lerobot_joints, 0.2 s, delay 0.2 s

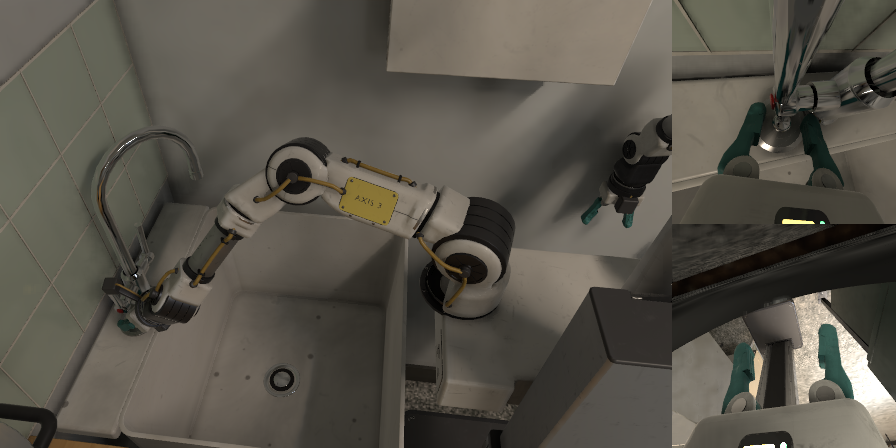R joints 12 29 13 126 -14 26 12, 384 -177 936, 0 0 -100, 0 -100 0, 72. L joints 74 70 -31 81 -59 -37 64, 58 773 887, 25 67 -70, 94 -35 0, 39. Torso joints 725. Camera -445 325 1718, 69 8 -72, 12 -99 1
{"right_j1.pos": 12.0, "right_j2.pos": 28.7, "right_j3.pos": 12.6, "right_j4.pos": 126.3, "right_j5.pos": -13.8, "right_j6.pos": 26.3, "right_j7.pos": 11.6, "right_grip.pos": 100, "left_j1.pos": 74.5, "left_j2.pos": 70.1, "left_j3.pos": -30.8, "left_j4.pos": 80.6, "left_j5.pos": -58.6, "left_j6.pos": -36.7, "left_j7.pos": 64.5, "left_grip.pos": 55, "t1.pos": 725.1}

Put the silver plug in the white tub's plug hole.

{"right_j1.pos": 12.0, "right_j2.pos": 28.7, "right_j3.pos": 12.6, "right_j4.pos": 126.3, "right_j5.pos": -13.9, "right_j6.pos": 26.3, "right_j7.pos": 11.6, "right_grip.pos": 100, "left_j1.pos": 74.5, "left_j2.pos": 70.1, "left_j3.pos": -30.9, "left_j4.pos": 80.5, "left_j5.pos": -58.9, "left_j6.pos": -36.7, "left_j7.pos": 64.8, "left_grip.pos": 1, "t1.pos": 725.1}
